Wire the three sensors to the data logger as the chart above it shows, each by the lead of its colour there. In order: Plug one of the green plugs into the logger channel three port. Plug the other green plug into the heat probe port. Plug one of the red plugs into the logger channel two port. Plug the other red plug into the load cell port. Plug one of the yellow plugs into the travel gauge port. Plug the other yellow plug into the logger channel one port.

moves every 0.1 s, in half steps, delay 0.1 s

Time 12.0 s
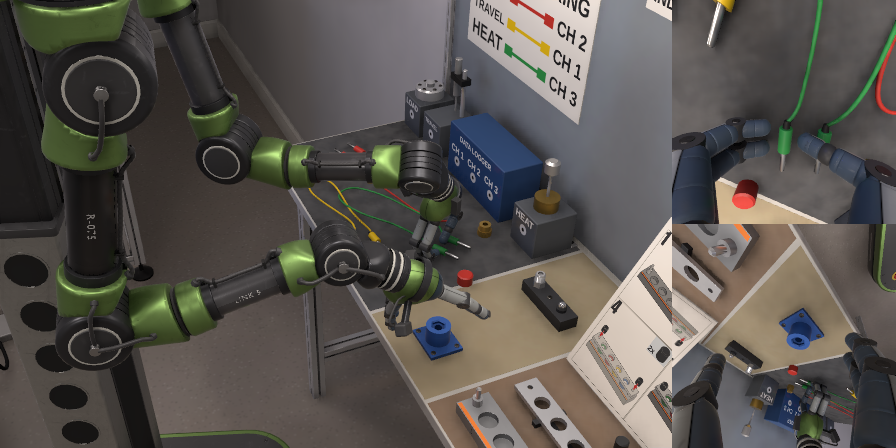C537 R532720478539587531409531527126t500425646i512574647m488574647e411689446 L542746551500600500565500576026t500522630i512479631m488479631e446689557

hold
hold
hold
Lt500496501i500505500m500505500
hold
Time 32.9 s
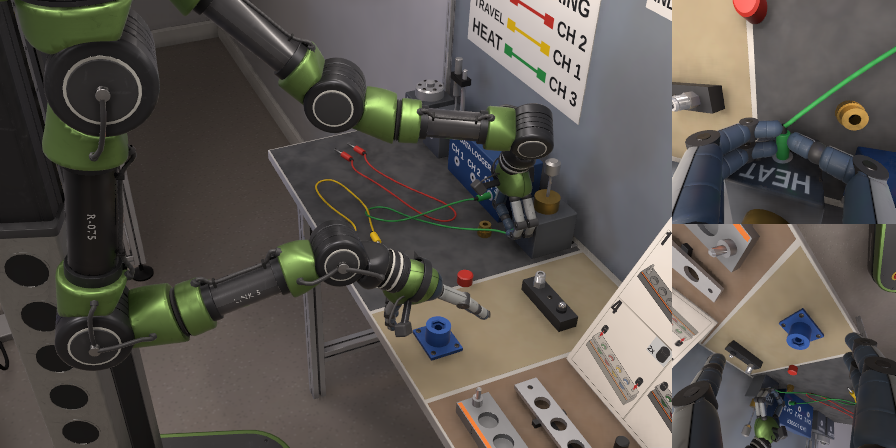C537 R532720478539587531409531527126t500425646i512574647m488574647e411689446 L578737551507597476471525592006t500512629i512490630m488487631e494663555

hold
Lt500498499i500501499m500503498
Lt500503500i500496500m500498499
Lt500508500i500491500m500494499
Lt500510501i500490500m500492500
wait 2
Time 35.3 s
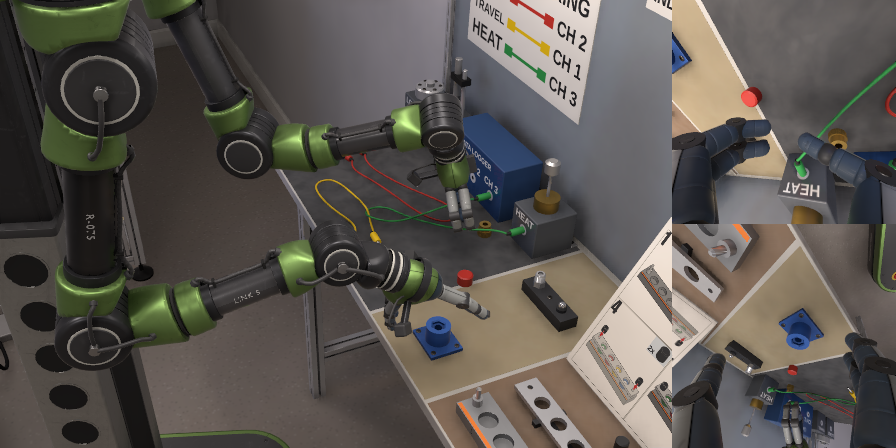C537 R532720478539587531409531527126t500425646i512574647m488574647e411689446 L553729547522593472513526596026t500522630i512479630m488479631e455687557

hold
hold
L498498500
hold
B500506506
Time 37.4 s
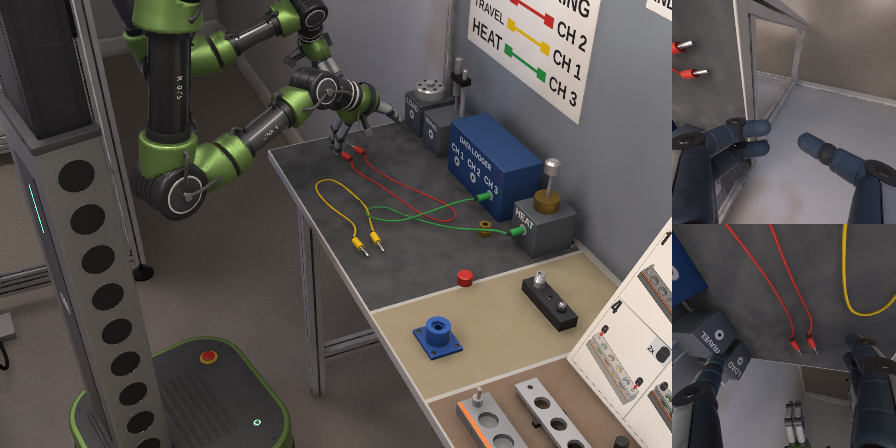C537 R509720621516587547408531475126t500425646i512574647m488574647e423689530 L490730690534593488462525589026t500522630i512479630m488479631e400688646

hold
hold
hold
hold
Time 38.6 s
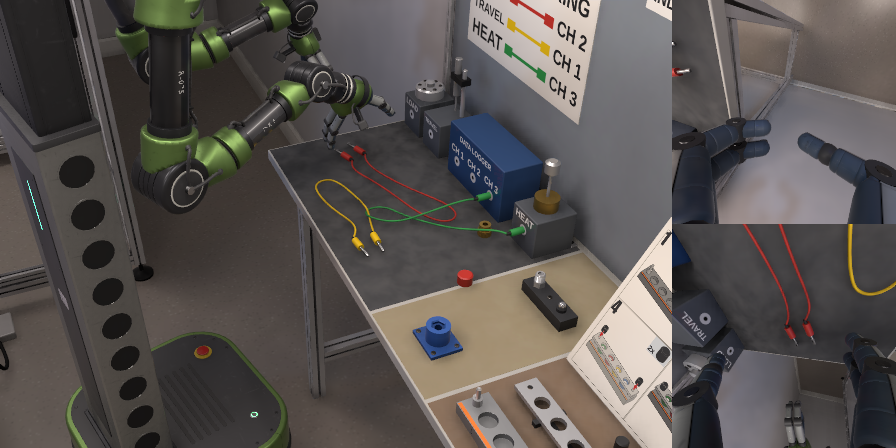C537 R506720627515587547409530472126t500426646i512573647m488573647e423689534 L485729695534593489459525588026t500522630i512479630m488479631e396688649

R488524516476488500500t500511499i500489499m500489499
R487530518472484503500t500510499i500490499m500490499
R483536521468482503500t500511500i500489500m500489500
R481538521466480504500t500512500i500488500m500488500
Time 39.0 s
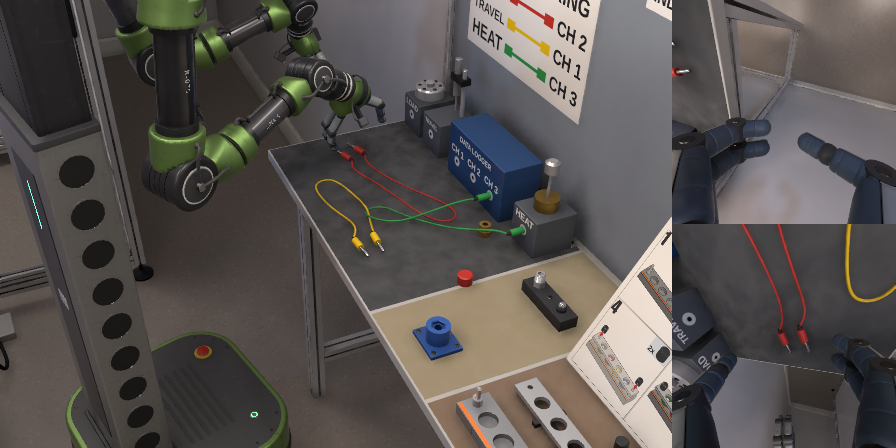C537 R505724629512592537411526463101t500440645i512559647m488559647e427690537 L485729695534593489459525588026t500522630i512479630m488479631e396688649

R482538523464480506500t500513499i500487499m500487499
R483536521466480506500t500512495i500488495m500488495
R485534521469482507500t500512489i500488489m500488489
R487532516473484507500t500513485i500487485m500487485
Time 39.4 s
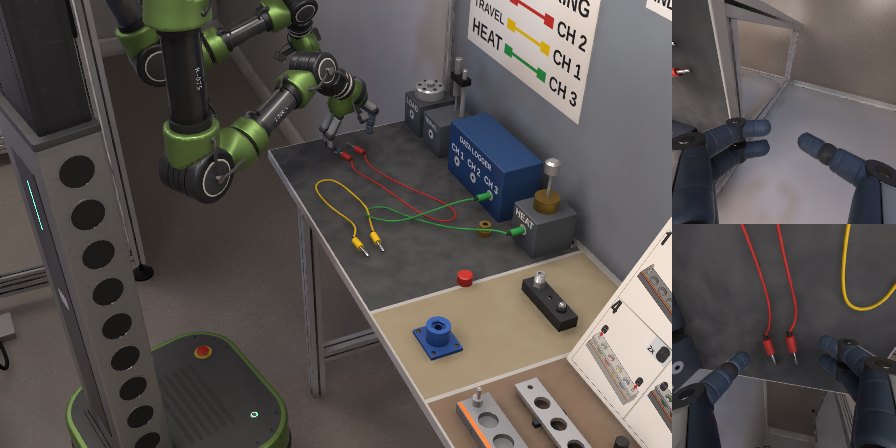C537 R502731633506598519415515449071t500455644i512544645m488544645e433691544 L485729695534593489459525588026t500522630i512479630m488479631e396688649

R490530512477486506500t500512489i500489489m500489489
R493526507481488505500t500511494i500490494m500490494
R495522505485490505500t500510498i500490498m500490498
Rt500506499i500494499m500494499
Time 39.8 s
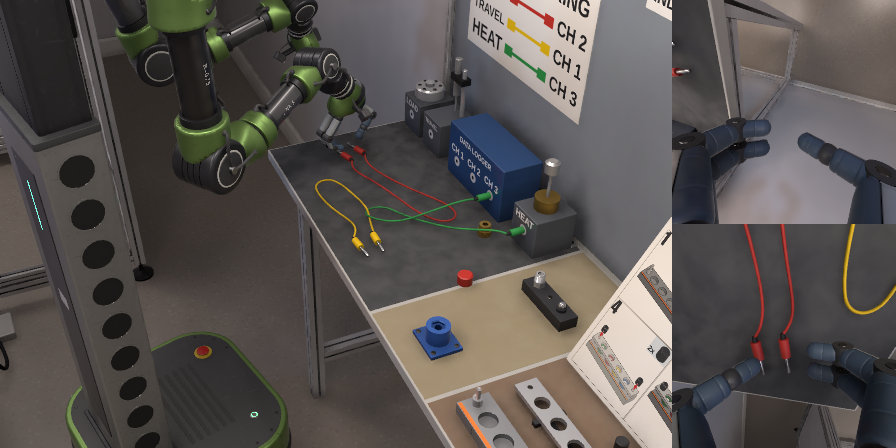C537 R500736635501600504420504440042t500470631i512529631m488529631e438691550 L485729695534593489459525588026t500522630i512479630m488479631e396688649

R498506500494496501500t500505499i500495499m500495499
R498502498498498500500t500505498i500497499m500497499
Rt500502500i500498500m500498500
Rt500504498i500497499m500497499
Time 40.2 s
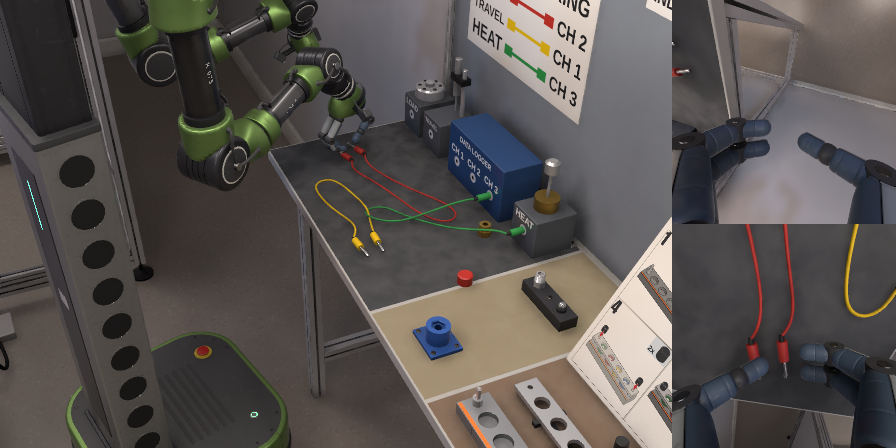C537 R500738635500600500422500438028t500477629i512522630m488522630e439691552 L485729695534593489459525588026t500522630i512479630m488479631e396688649

Rt500499501i500499501m500499501
R500508500
R500522500500498500500i500501501m500501501
R500536500
R498540498
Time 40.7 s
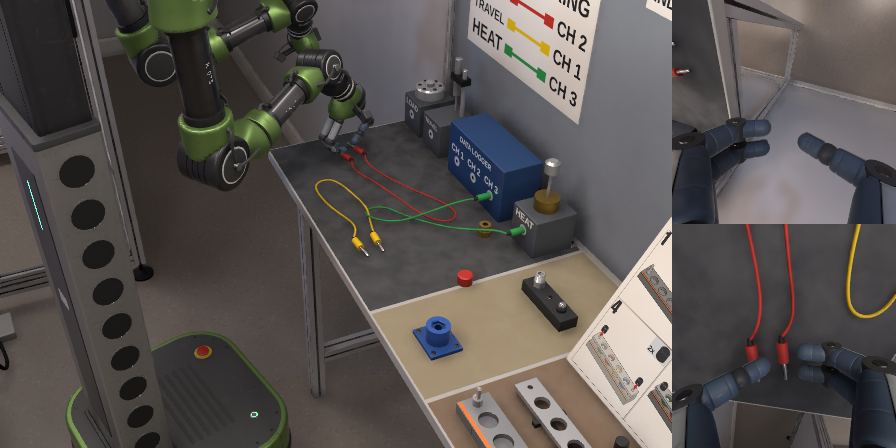C537 R500740635500600500422500438026t500478630i512521631m488521631e439691552 L485729695534593489459525588026t500522630i512479630m488479631e396688649

R498538498500498500500
R498530498
R500522498
R500512498
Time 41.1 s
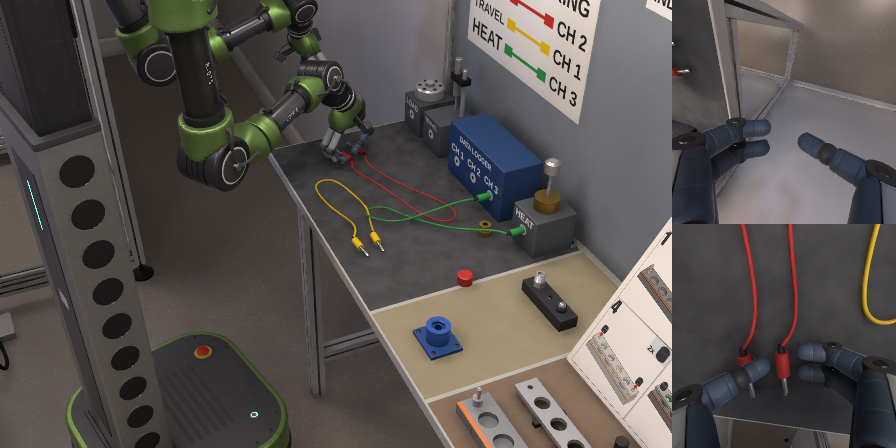C537 R500746635500600500423500437026t500478630i512521631m488521631e439691552 L485729695534593489459525588026t500522630i512479630m488479631e396688649

hold
hold
hold
Rt500505501i500495500m500495500
R497502496500500500500
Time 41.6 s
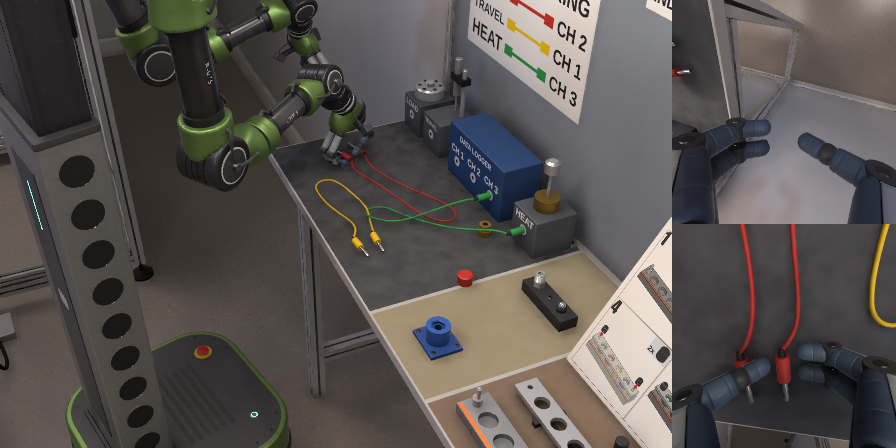C537 R500747635500600500423500437026t500478629i512521631m488521631e439691552 L485729695534593489459525588026t500522630i512479630m488479631e396688649

R497502496i500495500m500495500
Rt500505500i500494500m500494500
Rt500506500i500495500m500495500
Ri500495500m500495500
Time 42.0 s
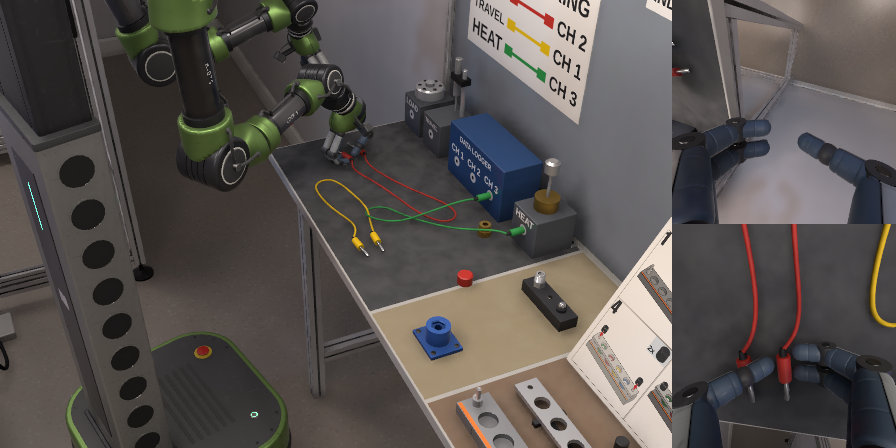C537 R500747635500600500423500436016t500482630i512516631m488516631e439691552 L485729695534593489459525588026t500522630i512479630m488479631e396688649

Rt500505500i500494500m500494500
Rt500500499i500494500m500499500
Rt500502499i500499499m500498499
R497502496t500504498i500498498m500497498
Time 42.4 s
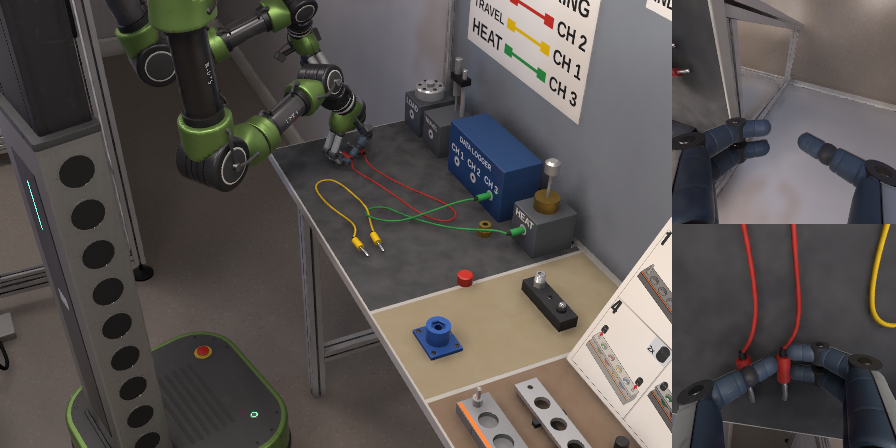C537 R500747635500600500423500436009t500485630i512511632m488512632e439691552 L485729695534593489459525588026t500522630i512479630m488479631e396688649

R498498498t500507497i500497497m500495497
R498494498
R498488498i500496498
R500480498
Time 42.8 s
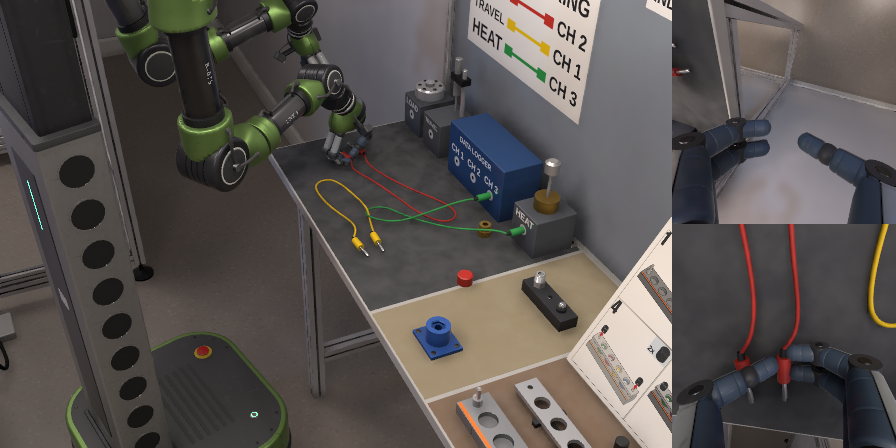C537 R500747635500600500423500437008t500486629i512511631m488512631e439691551 L485729695534593489459525588026t500522630i512479630m488479631e396688649

R500474498
R500468498
R498464500
R498466500
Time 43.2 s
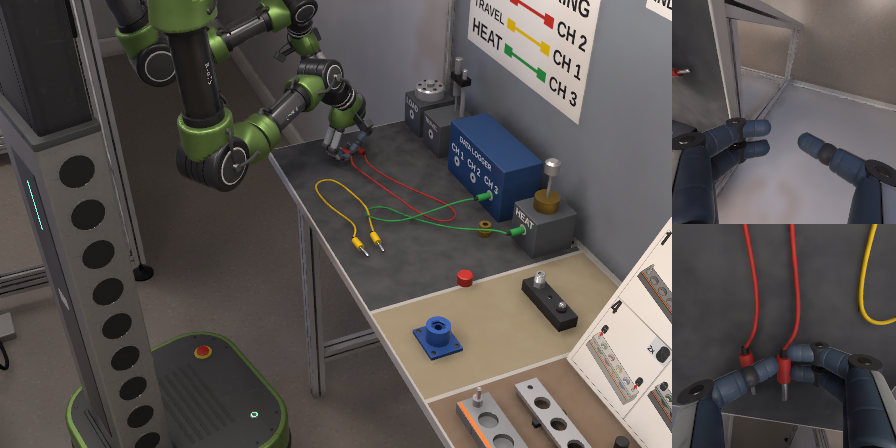C537 R500743635500600500423500436007t500487629i512511631m488512631e439691552 L485729695534593489459525588026t500522630i512479630m488479631e396688649

R498472500
hold
hold
hold
